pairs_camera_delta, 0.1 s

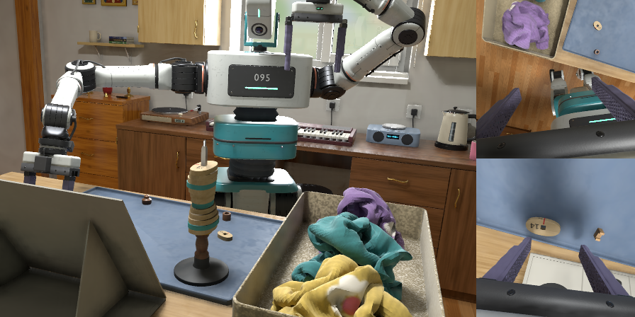R -469 154 1081, -10 99 -6, 98 9 -20, 87. L 204 -251 1229, -4 97 25, -100 -2 -8, 128. Base. Camera 514, 4 -97 -25

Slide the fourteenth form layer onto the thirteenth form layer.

R: position x=-22 y=+19 z=+10 rotation rx=+0.2 ry=+2.4 rz=+0.7 | L: position x=+0 y=+0 z=+0 | base forward=+0 left=+0 turn_left=+0.0
